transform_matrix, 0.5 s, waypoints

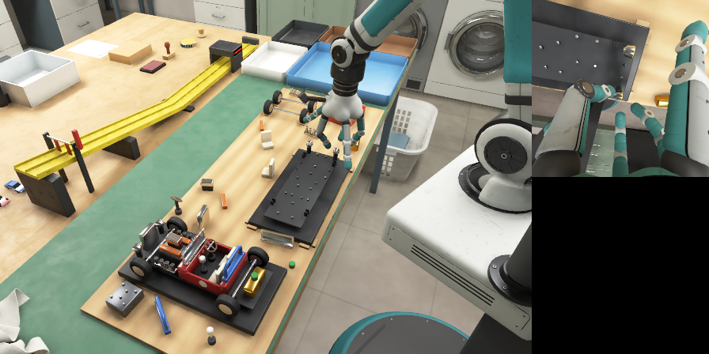R 453 -3 103, 1 -1 -100, -32 -95 0, 36, tips 0 -27 146, 109 -35 132, 15 20 147, -15 21 146, -110 -35 132. Base. Camera -86 715 730, 57 -50 -65, -66 -75 0
matrix: 0.948 -0.319 0.010 0.453 -0.318 -0.948 -0.007 -0.003 0.012 0.003 -1.000 0.103; gripper: 0.036; thumb: 0.000 -0.027 0.146; index: 0.109 -0.035 0.132; middle: 0.015 0.020 0.147; ring: -0.015 0.021 0.146; little: -0.110 -0.035 0.132
base: 0.000 0.000 0.000

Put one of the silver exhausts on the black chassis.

matrix: 1.000 -0.017 -0.001 0.557 -0.017 -1.000 -0.007 -0.050 -0.001 0.007 -1.000 0.121; thumb: 0.000 -0.026 0.146; index: 0.113 -0.036 0.129; middle: 0.015 0.021 0.147; little: -0.113 -0.036 0.129
